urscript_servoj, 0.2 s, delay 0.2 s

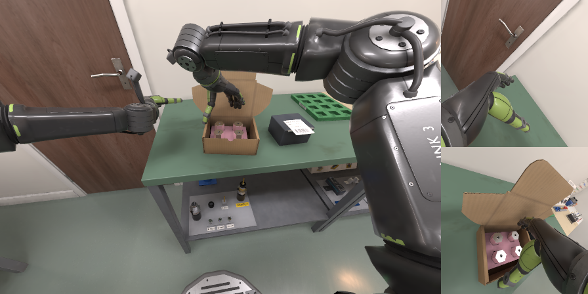R joints 124 9 -108 76 90 -99 106, 548 -71 989, 0 -1 -100, 67 -74 1, 96, tips 15 -25 116, 21 118 116, 4 119 118, -13 119 114, -29 116 94. L joints 114 33 -120 97 -155 53 10, 684 117 991, 76 -61 -22, -59 -79 15, 96, tips 15 12 123, 21 -106 124, 4 -107 125, -13 -107 122, -28 -104 102. Torso joints 256. Base. Head -8 41. Camera 106 -11 1232, 74 -10 -66, -14 -99 0
servoj([2.1636, 0.1595, -1.8936, 1.3292, 1.5651, -1.7318, 1.8587]) # right
rq_move(0) # right
set_thumb([0.015, -0.025, 0.116]) # right
set_index([0.021, 0.118, 0.116]) # right
set_middle([0.004, 0.119, 0.118]) # right
set_ring([-0.013, 0.119, 0.114]) # right
set_little([-0.029, 0.116, 0.094]) # right
servoj([1.9968, 0.5709, -2.0950, 1.6991, -2.7075, 0.9274, 0.1792]) # left
rq_move(0) # left
set_thumb([0.015, 0.012, 0.123]) # left
set_index([0.021, -0.106, 0.124]) # left
set_middle([0.004, -0.107, 0.125]) # left
set_ring([-0.013, -0.107, 0.122]) # left
set_little([-0.028, -0.104, 0.102]) # left
set_torso([0.256])
set_base([0.000, 0.000, 0.0000])
set_head([-0.1361, 0.7202])

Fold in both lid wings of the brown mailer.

set_thumb([0.015, -0.026, 0.115]) # right
set_index([0.021, 0.118, 0.117]) # right
set_middle([0.004, 0.118, 0.118]) # right
servoj([2.0384, 0.5629, -2.1443, 1.7380, -2.8243, 1.0385, 0.2404]) # left
set_middle([0.004, -0.106, 0.125]) # left
set_base([0.000, 0.000, -0.0007])
